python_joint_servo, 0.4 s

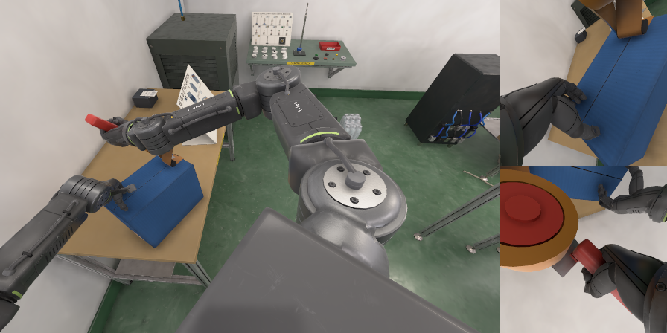R joints 83 53 -98 106 3 -45 -37, 661 -229 442, 93 -35 13, 35 69 -64, 0, tips 1 41 93, 17 31 74, 5 28 66, -7 23 67, -17 29 73. L joints 69 0 -89 58 45 -52 47, 609 -105 240, 0 0 -100, -91 41 0, 54, tips 13 -7 105, 18 -72 105, 4 -74 105, -10 -74 102, -24 -75 92. Torso joints 865. Base. Head -55 50. Camera 96 -65 791, 37 -53 -77, -82 -57 0
right.servo_j([1.445, 0.931, -1.710, 1.858, 0.047, -0.784, -0.644])
right.gripper.move(0.000)
right.move_thumb(0.001, 0.041, 0.093)
right.move_index(0.017, 0.031, 0.074)
right.move_middle(0.005, 0.028, 0.066)
right.move_ring(-0.007, 0.023, 0.067)
right.move_little(-0.017, 0.029, 0.073)
left.servo_j([1.209, -0.003, -1.556, 1.017, 0.784, -0.900, 0.825])
left.gripper.move(0.054)
left.move_thumb(0.013, -0.007, 0.105)
left.move_index(0.018, -0.072, 0.105)
left.move_middle(0.004, -0.074, 0.105)
left.move_ring(-0.010, -0.074, 0.102)
left.move_little(-0.024, -0.075, 0.092)
torso.move(0.865)
base.move(0.000, 0.000, 0.000)
head.move(-0.964, 0.871)

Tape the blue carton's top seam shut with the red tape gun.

right.servo_j([1.427, 0.934, -1.698, 1.857, 0.025, -0.775, -0.610])
right.move_thumb(0.007, 0.065, 0.079)
right.move_index(0.015, 0.025, 0.068)
right.move_middle(0.004, 0.025, 0.063)
right.move_ring(-0.006, 0.021, 0.063)
right.move_little(-0.013, 0.024, 0.067)
left.servo_j([1.242, 0.051, -1.592, 1.214, 0.624, -0.963, 1.008])
left.gripper.move(0.000)
left.move_thumb(0.016, -0.046, 0.095)
left.move_index(0.017, -0.039, 0.099)
left.move_middle(0.004, -0.051, 0.102)
left.move_ring(-0.010, -0.054, 0.102)
left.move_little(-0.024, -0.055, 0.092)
